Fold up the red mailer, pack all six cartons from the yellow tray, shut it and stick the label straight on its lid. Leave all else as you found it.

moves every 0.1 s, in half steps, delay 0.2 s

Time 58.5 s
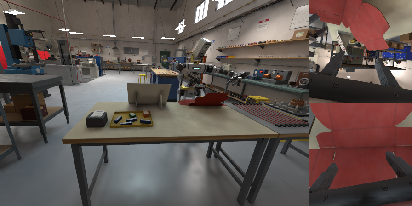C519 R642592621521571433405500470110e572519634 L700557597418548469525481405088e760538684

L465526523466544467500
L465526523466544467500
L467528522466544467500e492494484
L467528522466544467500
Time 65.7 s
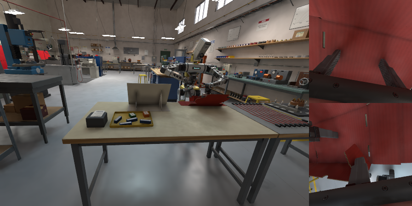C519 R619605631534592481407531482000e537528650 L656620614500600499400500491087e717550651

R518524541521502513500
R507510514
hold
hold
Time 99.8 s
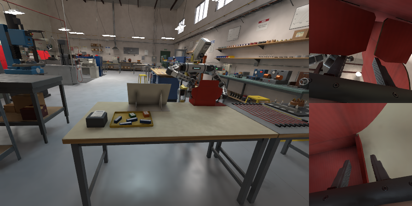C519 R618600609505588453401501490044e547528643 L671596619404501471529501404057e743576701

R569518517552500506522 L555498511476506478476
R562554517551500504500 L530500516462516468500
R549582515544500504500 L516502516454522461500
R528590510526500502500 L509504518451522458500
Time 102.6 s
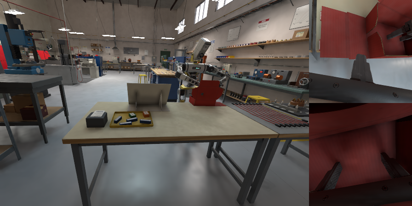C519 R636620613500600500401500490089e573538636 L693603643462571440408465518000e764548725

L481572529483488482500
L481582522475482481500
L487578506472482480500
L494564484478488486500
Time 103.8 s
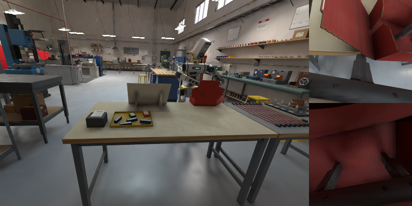C519 R636620613500600499400500492089e573538636 L687612640465566433407470520000e754565728

L456470491533502507500
L509492511512490489500
L573510526492482474500
L608508524492478467500e536440543
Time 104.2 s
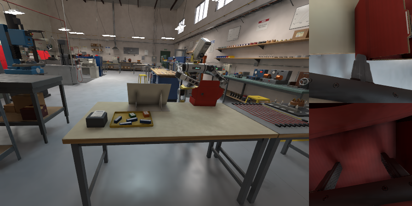C519 R636620613500600499400500492089e573538636 L684607640467576444406468512000e755565717

L614496508498478465500e538434518
L610480491503478469500
L601466475506480477540
L586458449506486484540
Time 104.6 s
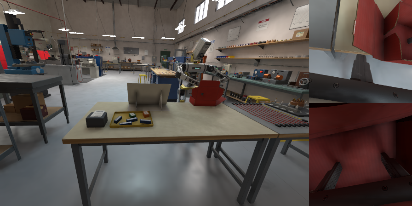C519 R636620613500600499400500492089e573538636 L705605641492579440401489499000e763551722

L573458429502492489540
L565458421502496492531
L558460425501496494500
L534476453
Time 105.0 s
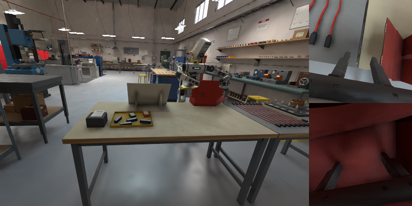C519 R636620613500600499400500492089e573538636 L724594626504581441400499491068e765546716

L511494483
hold
hold
L490538471500502500500
L474564447502506499500
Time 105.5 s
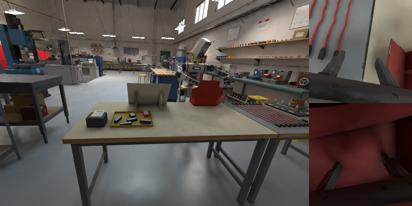C519 R636620613500600499400500491089e573538636 L727592622505581441400499491068e765548713

L457536457
L445490479
L444464492
L441460494
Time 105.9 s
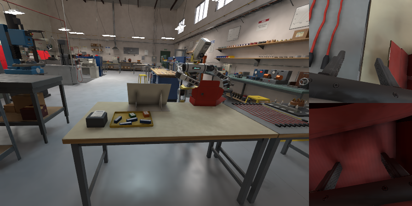C519 R636620613500600499400500491089e573538636 L720599614504581442400500493068e757561705

L435468493
L436470490
L434472491
L434478491
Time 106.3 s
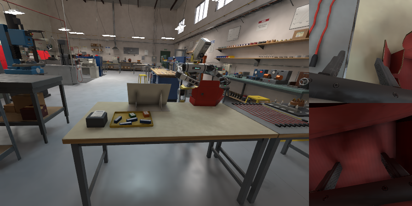C519 R636620613500600499400500491089e573538636 L707590614504581442400500493068e751566695

L431488491
L431496491
L431508491
L434520491500500500500
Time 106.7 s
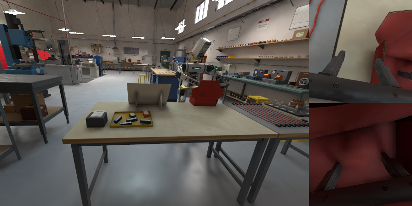C519 R636620613500600499400500491089e573538636 L692586613504581442400500493068e740571684

L441534494
L450548493
L461560495
R495518503 L471566496501500502487
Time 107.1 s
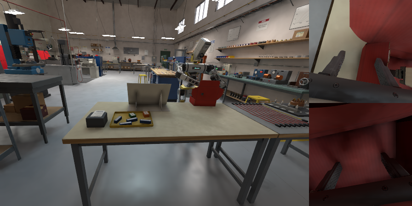C519 R636620613500600499400500491089e573538636 L677592611504581441400500493068e730576680

R497480502502498499500 L483568497e495514518
R498434501502500499500 L497566499502502499490e502508518
R499396496500502500500 L504556499507502493500e497504507
R494392499500502500500 L507548500512500489492e488502493
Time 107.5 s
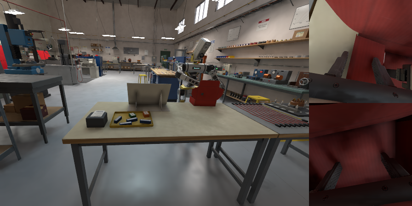C519 R636613613501600500400501492088e571535636 L673606611504581441400500493046e728580683

R469406504500502500500 L511538498514500488500
R442420510500502500522 L512532499512500489493
R422432516 L510516501505498497495
R412440520e414464533 L510510501502500506490
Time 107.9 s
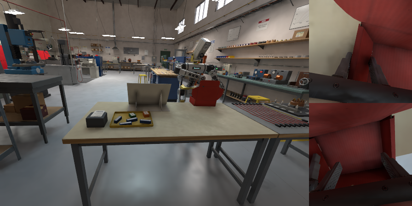C519 R631594614500600500400500493089e562524637 L675614610510585448400508494032e726580682

R410446520e414468541 L513506501501500512490
R417450520e425474543 L513502501501500512489
R448470513 L507502500501500504500
R483492504
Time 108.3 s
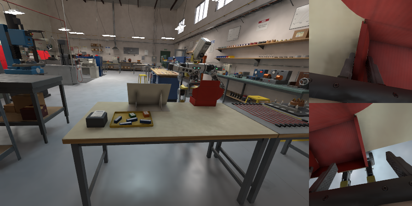C519 R612580618501600499400501493110e543517646 L676615611504586449400501494025e729579685

hold
R500502500 L502502499501498497490
L500500500501498497490
R499502498 L500500500499500498491
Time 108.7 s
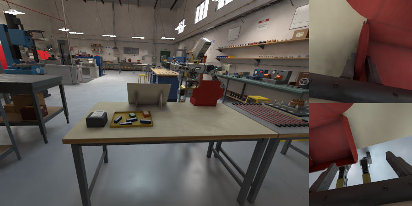C519 R608578619501600500400501493110e541516647 L677615611503586449400499493020e729579685

L500498500499502498491
L500496500501500497494
L500496500501500497495
L500498500500500500495
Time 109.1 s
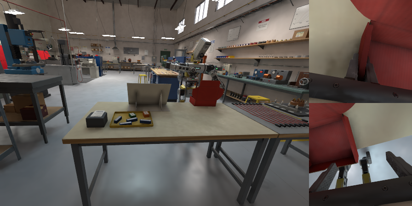C519 R608578619500600500400500493110e541516647 L677614611503586448400499493010e730579685

L502498499500500500495
hold
hold
hold
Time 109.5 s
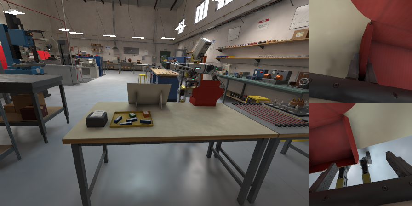C519 R608578619500600500400500493110e541516647 L677614611504586449400500493009e729579685

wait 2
L498498501
L499496503
hold
L500500500
hold
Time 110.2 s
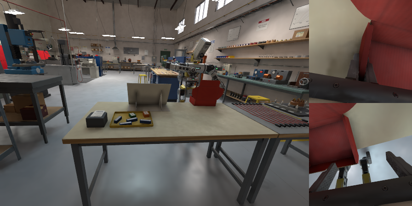C519 R608578619500600500400500493110e541516647 L677613611504586449400500493009e730579685

L498500501500500500509
L500504500499500496500
L502508499501500490500
L503514501
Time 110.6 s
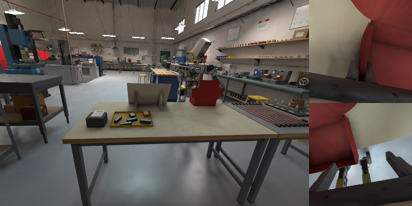C519 R608578619500600500400500493110e541516647 L677614611505586449400502493009e729579684

L503520501
L504526502
L504534502
L504536502
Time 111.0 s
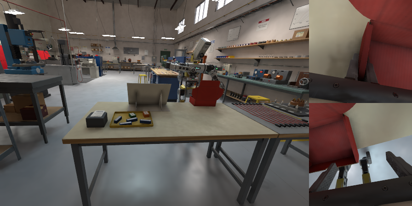C519 R608578619500600500400500493110e541516647 L677616611506585448400503494010e729580685

L502540503
L504538502
L504536502503500493514
L504536502501500494504
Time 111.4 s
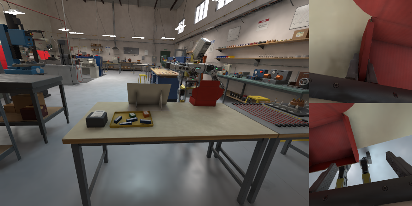C519 R608578620500600499400500493110e541516647 L677617611506586449400503493010e728580685

L503534501
hold
hold
hold
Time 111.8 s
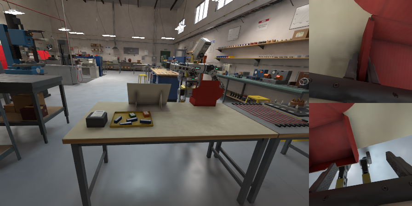C519 R608578620500600500400500493110e541516647 L677617611506587451400504494014e728580684

L502528499495498496506
L503514501494498499500
L501498502495498503500
L499484510493498504500
L498474516493500504500
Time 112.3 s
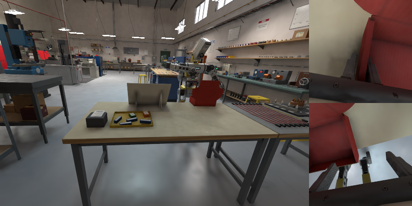C519 R608578619500600500400500493110e541516647 L677617611506587451400503494020e728580685

L499482510
L499494503498500501500
L500500500
hold
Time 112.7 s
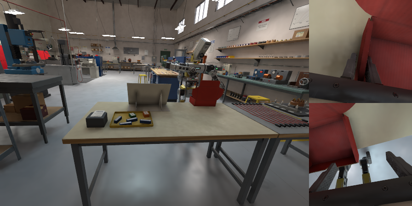C519 R608578619500600500400500493110e541516647 L677613614503586449400500494020e730580686

hold
hold
L501504487500498500487
L500506478500496500500
L499504484
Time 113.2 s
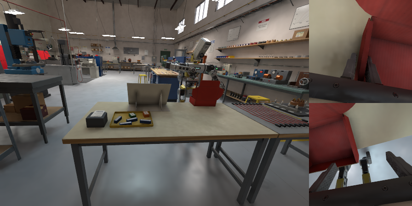C519 R608578619500600500400500493110e541516647 L677614612504586449400500493009e730580686

L501498494
L502472499
R497496499498500501500 L502440499500500500497e506484477
R482476495486498500500 L500424500
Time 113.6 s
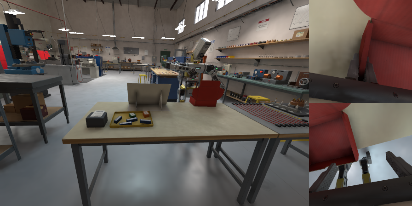C519 R608578619500600500400500493110e541516647 L677611611504586449400500492009e729579684

R466456492472498497500 L503426505
R458446492466500496500 L518430517
R458444492466500496500 L541438528
R460444491467498498500 L561452541
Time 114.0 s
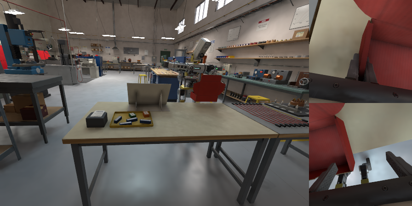C519 R602570618502598482400500493110e534513653 L679595612504586449400500492009e731575680

R458444492467498498500 L573464552
R458444492466500496500 L577470557
R461448492469500497500 L570474554
R477468494480500499500 L543484532
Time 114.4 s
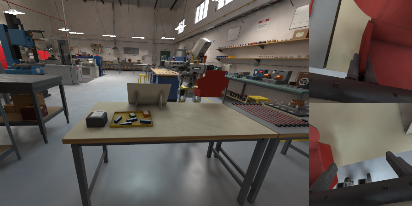C519 R593557616504590458400501492110e523512666 L694586623504586449400500492009e744570689

R491490497 L514496510
R499500498 L502502499
hold
hold
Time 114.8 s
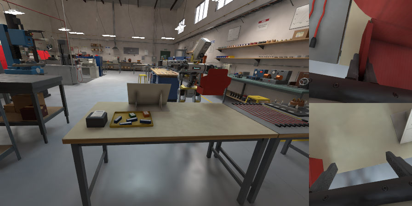C519 R589553615505586450400500492110e520513670 L700584627504586449400500492009e750567695

hold
hold
L500502500
hold
hold
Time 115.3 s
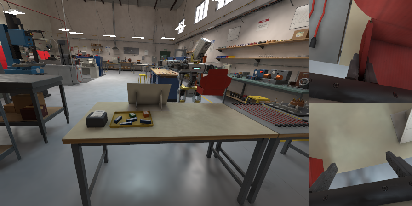C519 R589553615504586450400500492110e520513670 L700584627504586449400500492009e750567695

hold
B500500499
B500500494
B500500487
B500500480
B500500473
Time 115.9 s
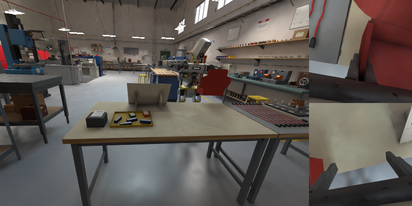C519 R588553616504586450400500493110e519513672 L699584626504586449400500493009e749567693

B500500467
R498500501 B500500461
L497498499 B500500454
B500500449
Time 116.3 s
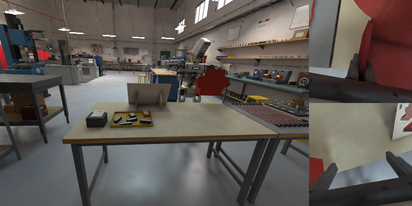C519 R577553622498586450400500504110e515513684 L688584620498586449400500504009e745567682

B500500444
B500500439
R498500501 B500500434
B500500430
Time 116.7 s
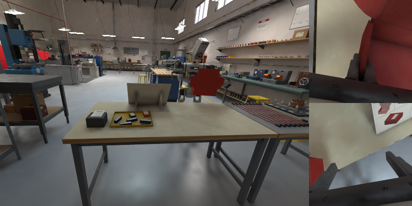C519 R560553634490586451402500521110e510513706 L669584613490586450402500521009e736567664

B500500427
B500500424
B500500422
B500500420
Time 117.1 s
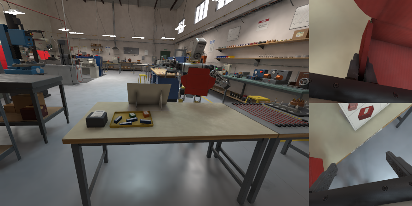C519 R544553651480586454408500539110e509513736 L647584609480586453408500539009e720567643

B500500418
L498500501 B500500417
B500500417
B500500418
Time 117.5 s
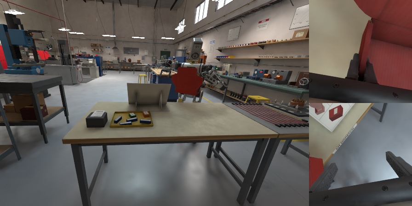C519 R529553677470586460421500561110e516513768 L618584611469586459421500561009e697567626

L500498500 B500500419
B500500420
B500500422
B500500425
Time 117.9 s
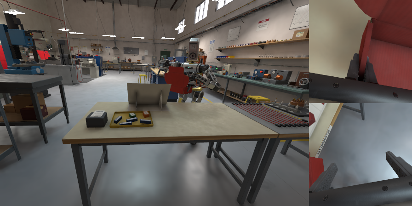C519 R520553710459586470441500581110e530513797 L586584621459586470441500581009e670567614

B500500428
B500500431
B500500435
B500500440
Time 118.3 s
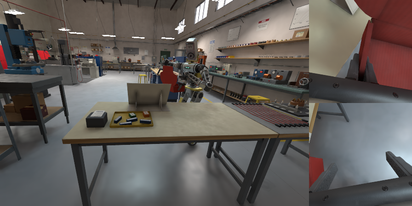C519 R519553734454586479458500591110e549513820 L567584634454586478458500591009e644567610

L502500499 B500500445
B500500451
R499500498 B500500456
B500500462
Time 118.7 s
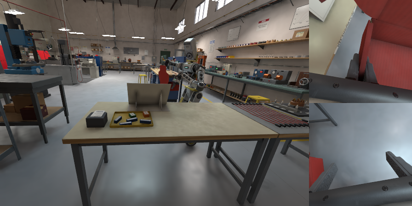C519 R523553755451586487475500597110e567513834 L552584648450586487475500597009e625567610

B500500468
B500500475
B500500482
R501500497 L501498497 B500500489
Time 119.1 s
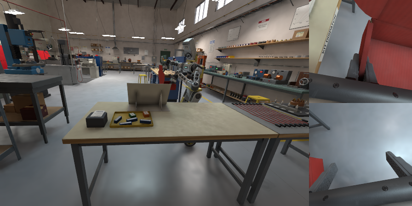C519 R527553768450586493486500599110e578513840 L544584658449586493486500599009e613567612

B500500495
B502500499
B506500500
B510500500
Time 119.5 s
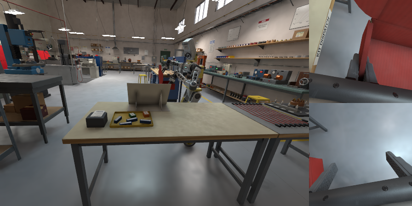C519 R528553771450586494489500599110e580513841 L542584661449586494489500599009e611567613

L498502501 B515500500
B520500500
B524500500
B528500500
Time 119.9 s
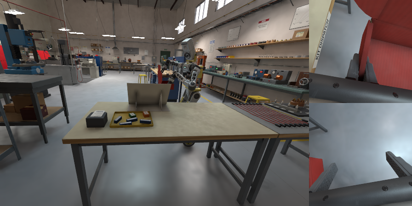C519 R523553770450586494489500599110e574513840 L537584660449586494489500599009e605567612

B532500500
B536500500
B539500500
B543500500
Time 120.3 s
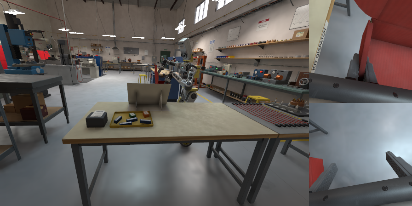C519 R510553769450586494489500599110e560513839 L524584659449586494489500599009e591567611

B547500500
B551500500
B554500500
B556500499
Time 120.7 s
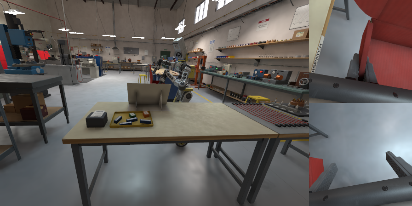C519 R490553766450586494489500599110e540513837 L504584657449586494489500599009e570567608

B559500499
B562500500
B564500500
B566500500
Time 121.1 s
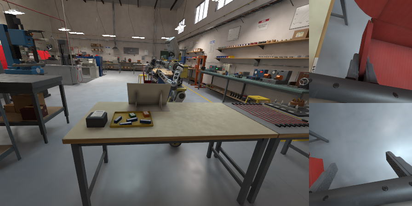C519 R465553764450586494489500599110e514513834 L479584654449586494489500599009e544567606

B568500500
B570500500
B572500500
B573500500
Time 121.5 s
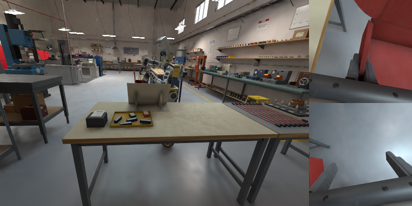C519 R431553760450586494489500599110e484513831 L445584651449586494489500599009e514567602

B573500500
B573500500
B573500500
B574500500
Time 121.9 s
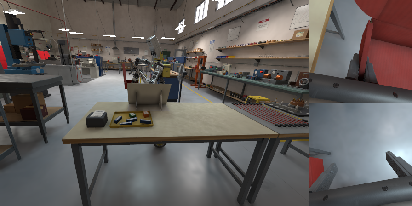C519 R403553757450586494489500599110e451513827 L417584648449586494489500599009e482567599

B574500499
B573500499
B572500500
B571500500
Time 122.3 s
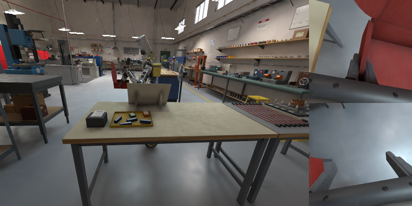C519 R366553754450586494489500599110e419513824 L380584644449586494490500599009e449567596

B570500500
B568500500
B566500500
B564500500
